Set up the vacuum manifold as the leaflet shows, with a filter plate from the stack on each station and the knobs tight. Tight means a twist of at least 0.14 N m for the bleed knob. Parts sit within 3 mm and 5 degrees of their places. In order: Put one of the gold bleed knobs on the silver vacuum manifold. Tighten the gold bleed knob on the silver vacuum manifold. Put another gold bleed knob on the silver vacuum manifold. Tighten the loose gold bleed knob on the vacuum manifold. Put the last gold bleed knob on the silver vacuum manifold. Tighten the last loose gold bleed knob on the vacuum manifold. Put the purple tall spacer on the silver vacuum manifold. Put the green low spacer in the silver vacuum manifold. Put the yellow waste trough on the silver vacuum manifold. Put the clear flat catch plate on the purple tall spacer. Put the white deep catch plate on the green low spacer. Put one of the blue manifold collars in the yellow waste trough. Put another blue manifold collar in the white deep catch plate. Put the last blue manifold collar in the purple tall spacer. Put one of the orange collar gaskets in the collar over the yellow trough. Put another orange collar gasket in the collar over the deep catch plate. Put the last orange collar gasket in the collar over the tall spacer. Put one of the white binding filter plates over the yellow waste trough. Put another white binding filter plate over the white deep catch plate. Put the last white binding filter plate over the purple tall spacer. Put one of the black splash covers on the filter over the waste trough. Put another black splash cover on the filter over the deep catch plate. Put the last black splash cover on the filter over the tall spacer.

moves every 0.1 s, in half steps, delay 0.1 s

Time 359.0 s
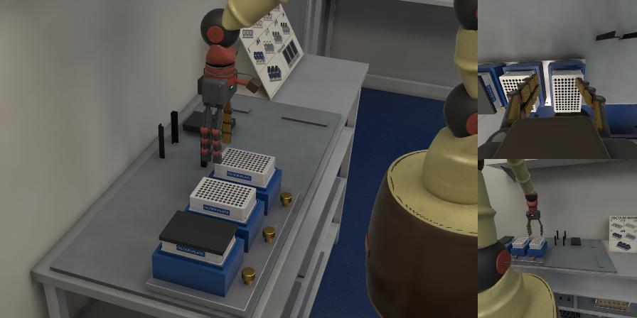C532 R494678542501600496531503595083e578545532

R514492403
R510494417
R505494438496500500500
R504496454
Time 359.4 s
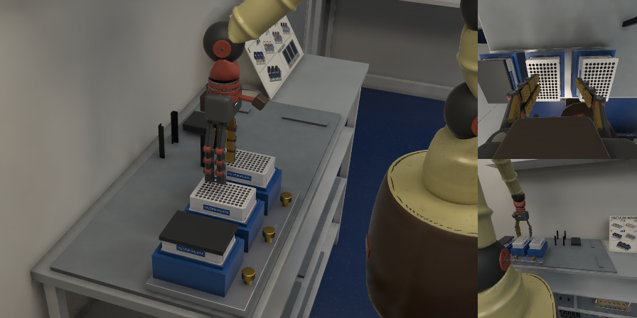C532 R497677523501600495530504595083e580543526

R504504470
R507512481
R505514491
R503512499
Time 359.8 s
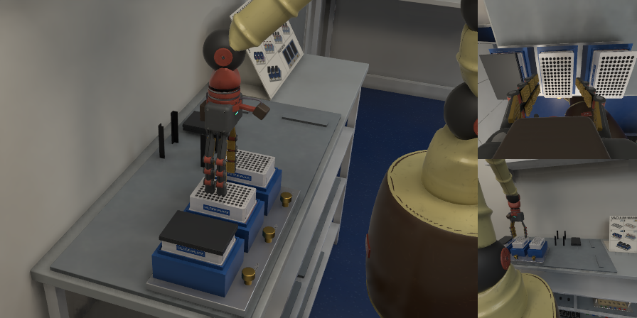C532 R497679517501600494530505595083e579544524

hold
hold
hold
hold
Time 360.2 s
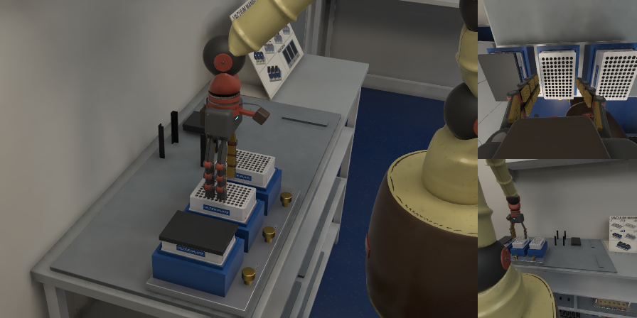C532 R497680517502600494530506595083e579544525

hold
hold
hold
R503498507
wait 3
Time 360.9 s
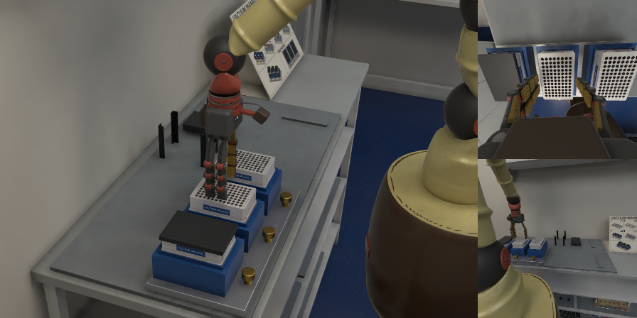C532 R497680517502600494530506595083e579544525

hold
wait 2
R502492508
R500488516500500500523
R498486531
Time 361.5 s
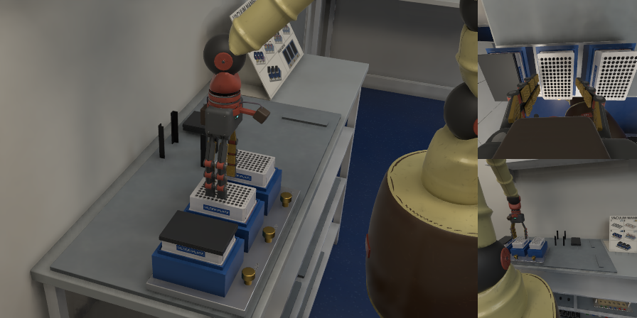C532 R497679518501600494530506595083e579544525

R498490546
R495494562503500499500
R494496576
R492496591
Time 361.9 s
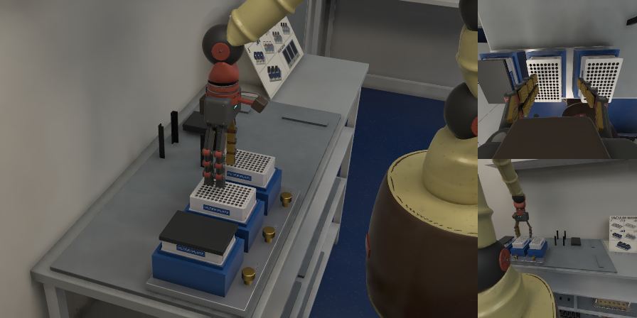C532 R496679530502600495530505595096e578544529

R491498602502502501500
R490498610
R490496615503500502500
R489494617
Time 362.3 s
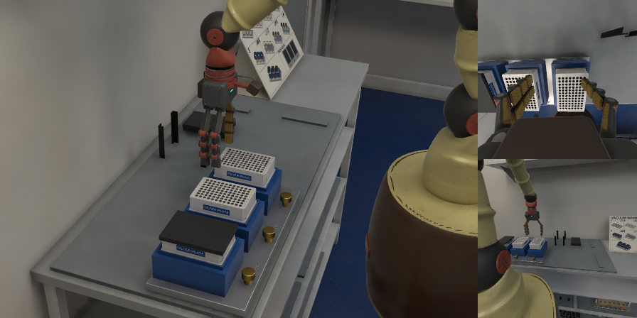C532 R494679551501600495530505595106e576546538

R489494617
R490498615
R491500613504500500500
R490502610
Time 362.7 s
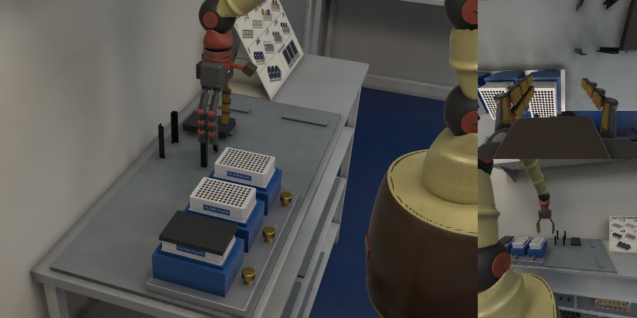C532 R491679575501600495530504595106e572549547

R488500609
R487498611504502500500
R489498612
R489498612
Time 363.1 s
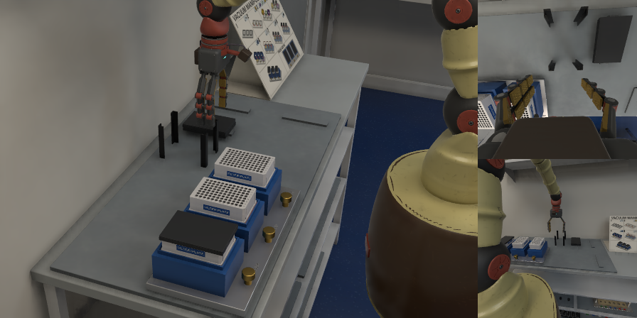C532 R489679598501600497531503595106e568555558

R490498610503500502500
R488508609
R487520607
R487544595504500500500
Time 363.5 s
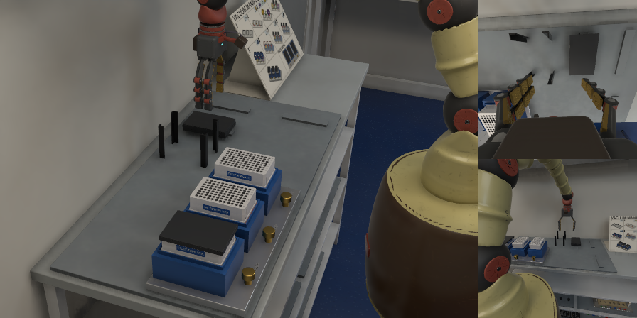C532 R486681620501600497531502595106e563563570

R487560583
R490576567
R493580554
R498574534503500502500
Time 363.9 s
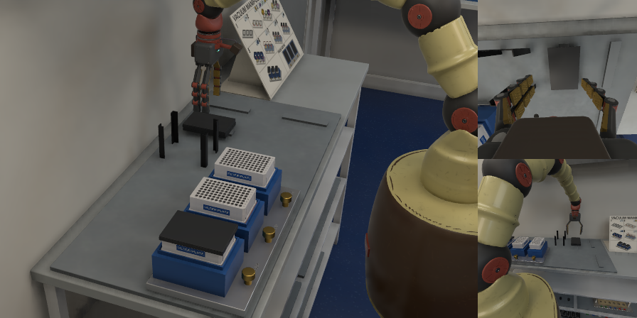C532 R484696636501600498531501595106e557576581

R499558521
R502538508
R502524501
hold
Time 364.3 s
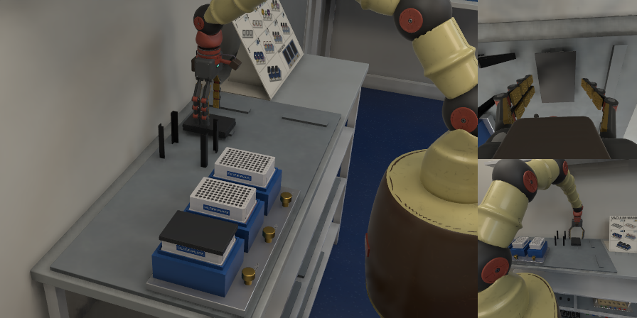C532 R484706639501600499531501595106e555582584

hold
hold
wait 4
R503496495
hold
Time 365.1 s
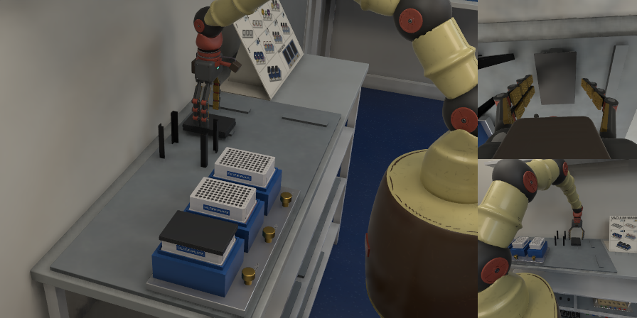C532 R484706639500600499531500595106e555582584

R501496494
hold
hold
R503494499
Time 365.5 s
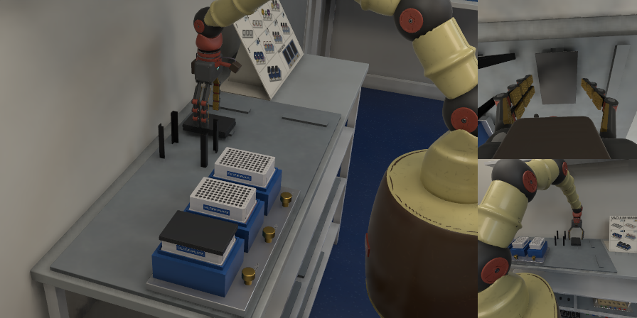C532 R484706638500600500531500595106e555582583

R503498499
R503504499
R504512498502500501500
R504512498
R504508498
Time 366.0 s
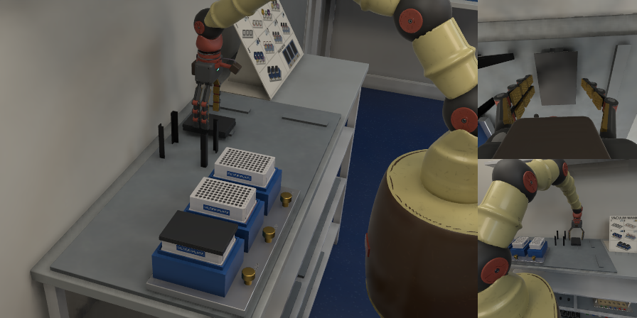C532 R484708639500600500531500595106e555583584

hold
hold
R502496497500498500476
hold
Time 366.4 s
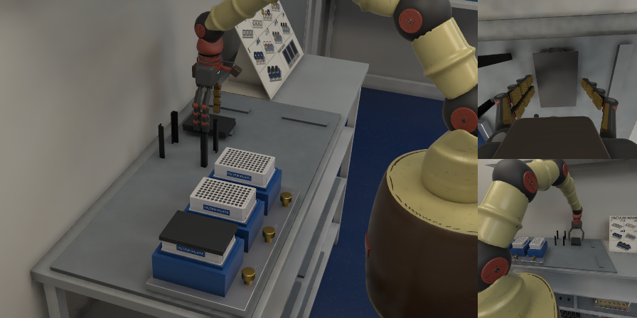C532 R484709639500600500531500595106e555583584

R501496498500500500500
hold
hold
R504496498
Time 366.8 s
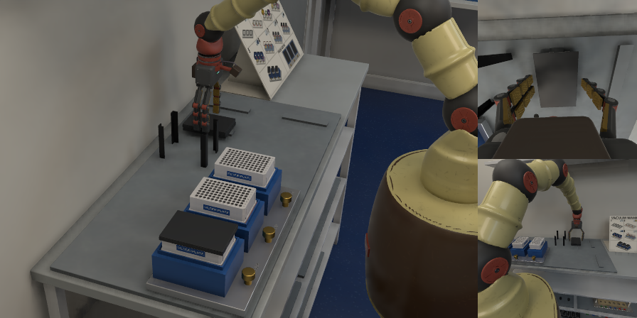C532 R484709639500600500530500595102e555583584

hold
hold
hold
hold
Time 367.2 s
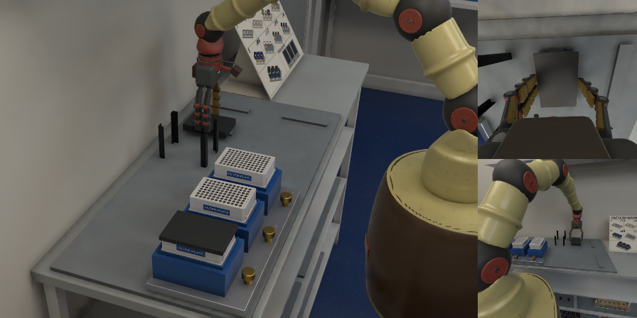C532 R484709639500600500530500595089e555583584

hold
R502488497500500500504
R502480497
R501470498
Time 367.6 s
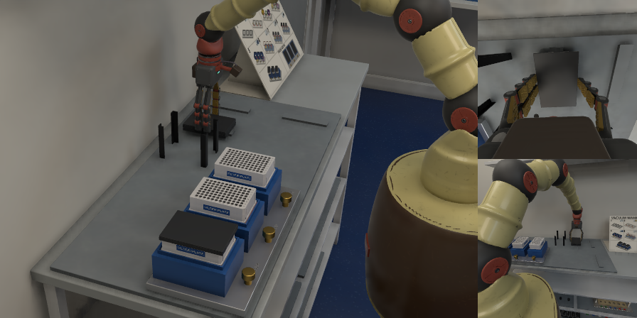C532 R484709639500600500530500595089e555582584

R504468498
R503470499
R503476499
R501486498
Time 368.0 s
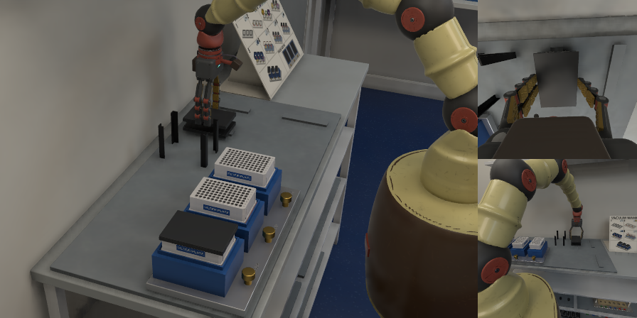C532 R484703639500600500530500595089e556580583

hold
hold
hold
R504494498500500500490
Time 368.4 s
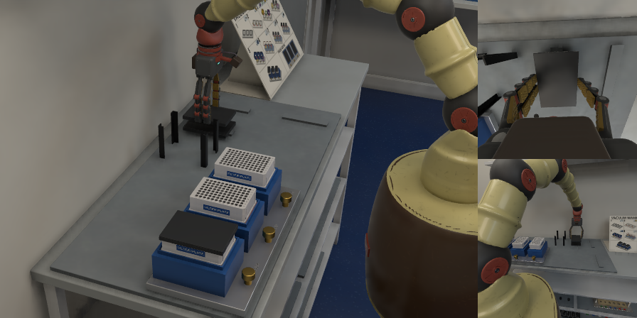C532 R484703639500600500530500595088e556579583

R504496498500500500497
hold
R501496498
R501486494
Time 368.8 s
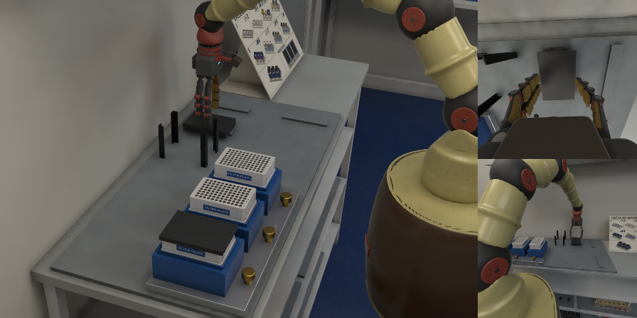C532 R484703639500600500530500595080e556579583

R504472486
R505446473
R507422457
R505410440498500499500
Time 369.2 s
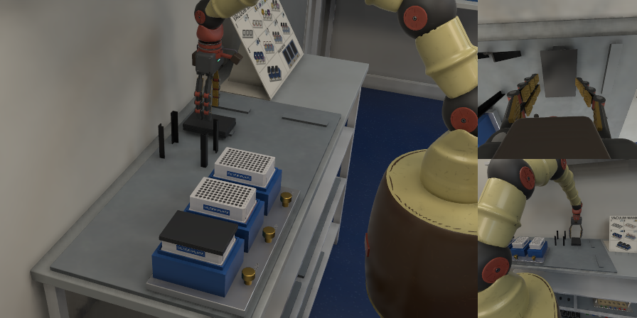C532 R484696635500600500530500595082e559573578

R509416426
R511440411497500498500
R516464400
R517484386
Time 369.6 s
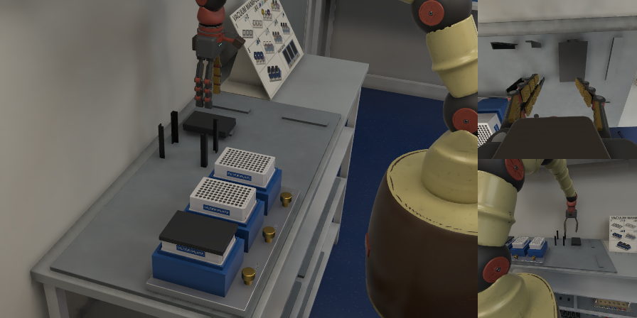C532 R486682620500600499530501595082e564561568

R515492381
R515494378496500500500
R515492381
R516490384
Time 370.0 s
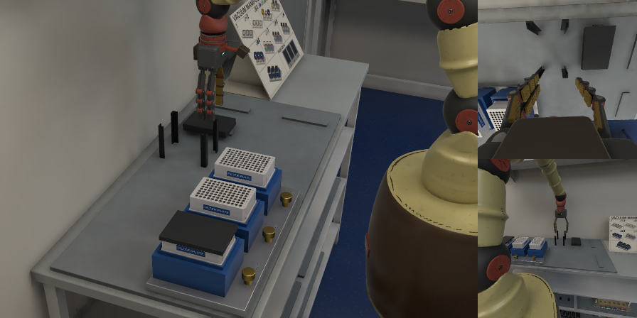C532 R488680596501600498530502595082e569554556

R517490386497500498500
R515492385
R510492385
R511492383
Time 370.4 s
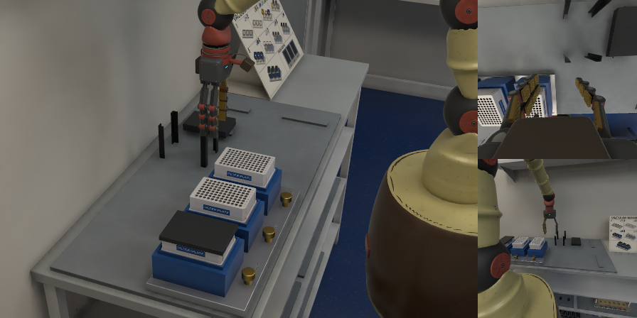C532 R491679573501600497530502595082e573549545

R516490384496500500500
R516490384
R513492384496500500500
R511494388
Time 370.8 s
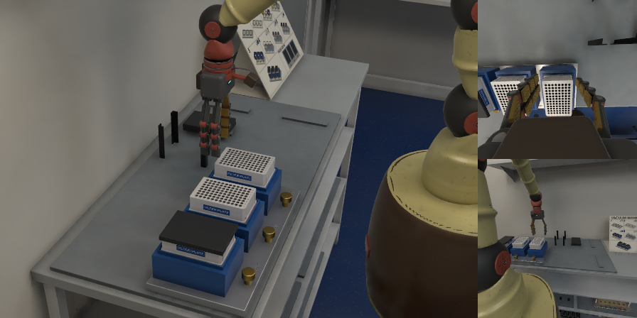C532 R493678550501600496531503595082e577546535

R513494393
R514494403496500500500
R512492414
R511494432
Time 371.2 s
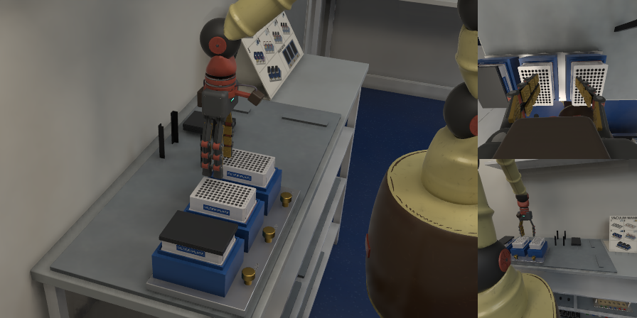C532 R495677528501600496531504595082e579544528

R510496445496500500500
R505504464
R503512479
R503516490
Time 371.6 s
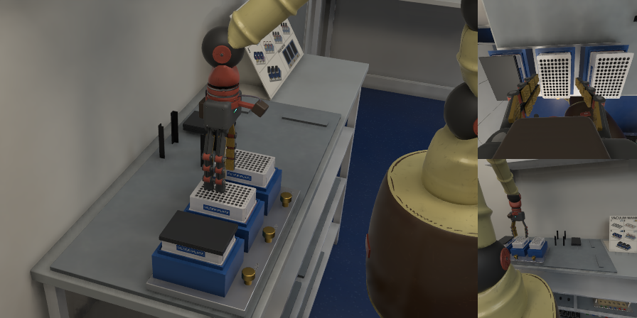C532 R496678518502600494531505595082e579544525

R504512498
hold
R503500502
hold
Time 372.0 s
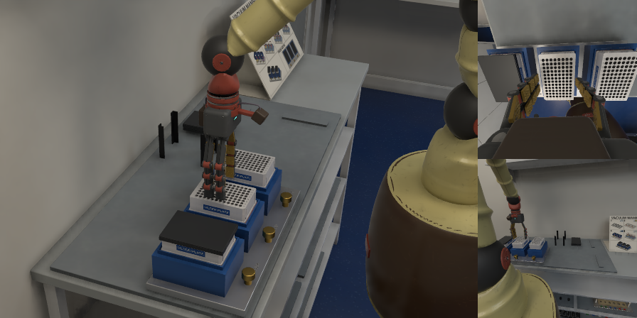C532 R497680517502600494531506595082e578545525

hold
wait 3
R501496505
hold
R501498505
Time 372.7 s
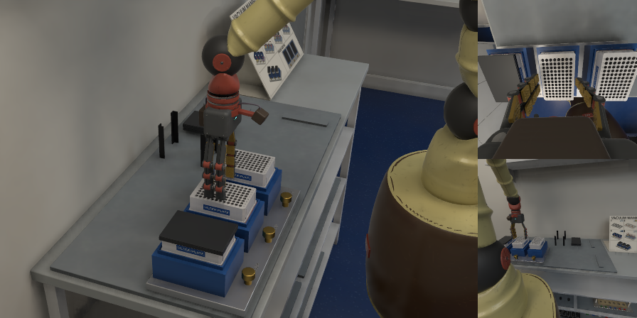C532 R496681517502600494531506595082e578545525

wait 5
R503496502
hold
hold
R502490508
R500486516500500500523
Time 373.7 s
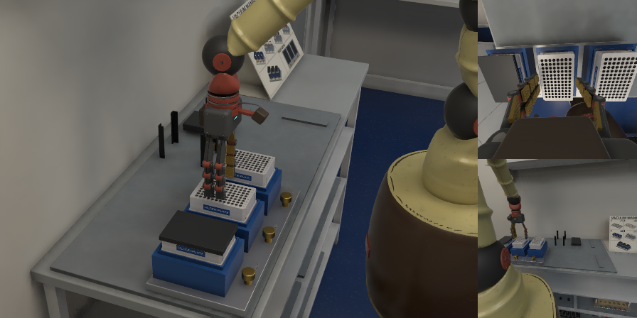C532 R497681517502600494531506595082e578545525

R499484529
R499490544503500499500
R497494563
R494496576
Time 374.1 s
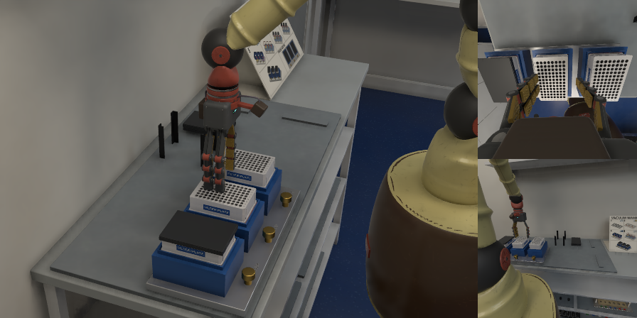C532 R496679524502600494531505595091e578544528

R492498591502500501500
R492498603
R490498610
R488496614
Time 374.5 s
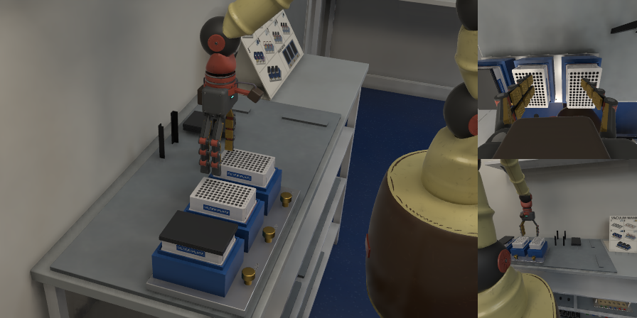C532 R494679543502600495530505595105e576546535

R488498614504500500500
R487496616
R489496612
R491496613
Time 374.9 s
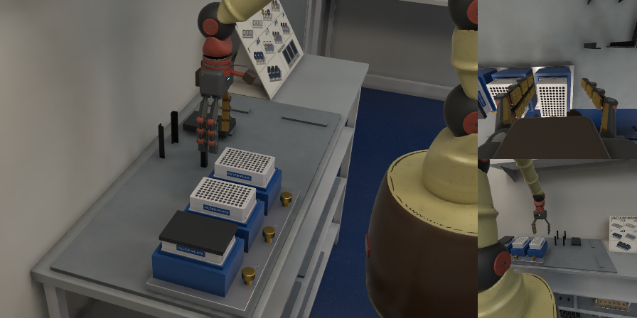C532 R491679566501600496530504595105e573549545

R491498613503500502500
R492498614
R493496613504500500500
R493494613504500500500
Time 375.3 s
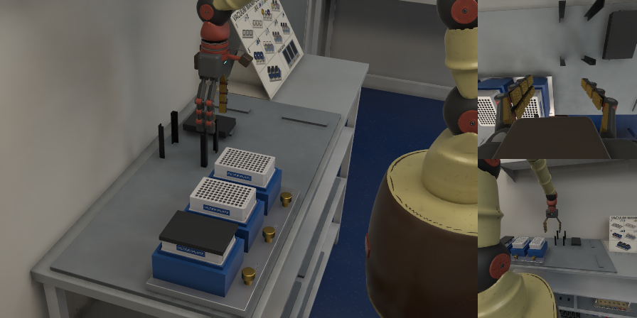C532 R489679589501600496530503595105e569553555

R493496610
R489500608503500502500
R488512605504500500500
R488524602
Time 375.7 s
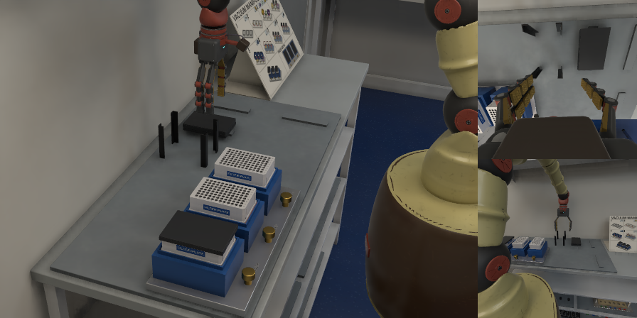C532 R487679612501600497530502595105e565560567

R491542597504500500500
R494560587
R496574570
R496578554503500502500
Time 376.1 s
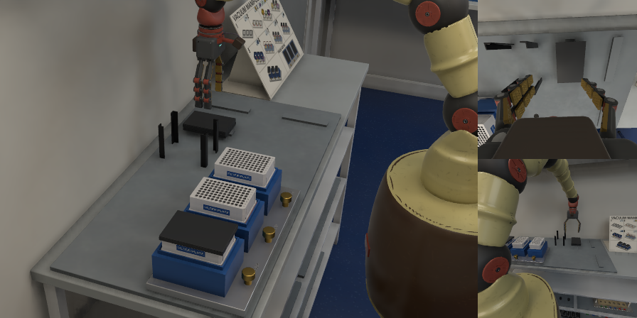C532 R485689632501600498530501595105e559572578

R496574535
R498560522
R499542509
R499522502
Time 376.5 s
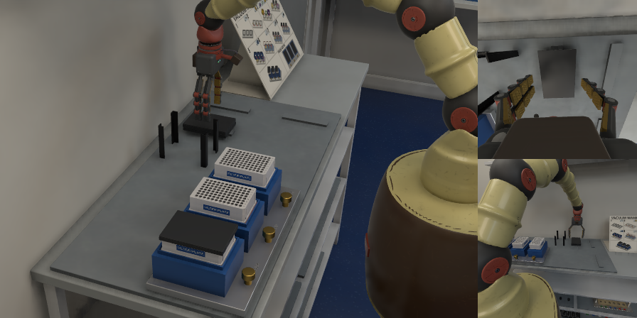C532 R485704639501600499530501595105e556581584

R499508497
hold
hold
hold
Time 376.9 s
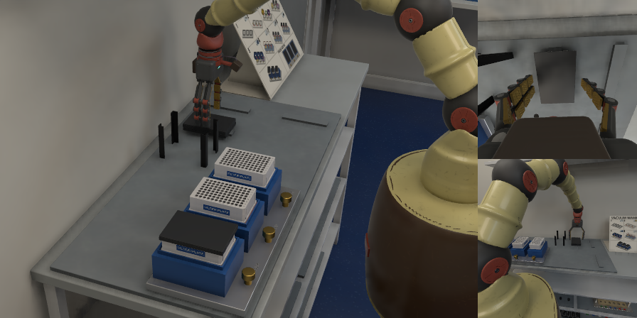C532 R484706639501600500530500595105e555582584

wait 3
R503494495
R502494492
hold
R502496497
hold
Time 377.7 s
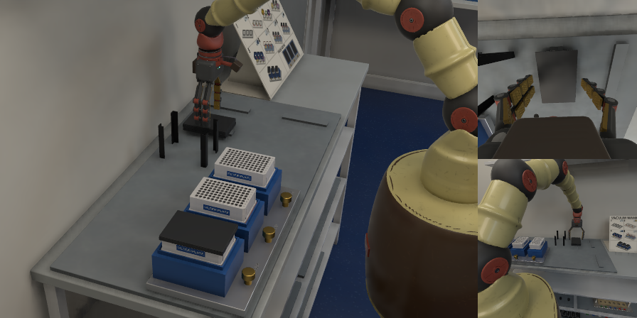C532 R484706639501600500530500595105e555581583

hold
R501506498502500501500
R501514498
R501516498
